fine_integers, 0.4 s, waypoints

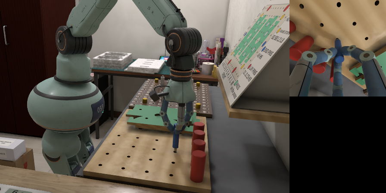R 470 -346 978, 0 0 -100, -26 97 0, 10, tips 0 -10 145, 13 7 146, -13 7 146. Base. Camera 500 -1054 1311, -17 93 -32, 98 19 3
47003,-34589,97772,-4138,31103,15,1039,0,-1003,14546,1257,706,14613,-1317,745,14591,0,0,0

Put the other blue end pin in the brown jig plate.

46310,-30590,101173,-4141,31104,11,2708,0,1599,12746,-2152,-1219,11574,2091,-1186,11646,1,3,0
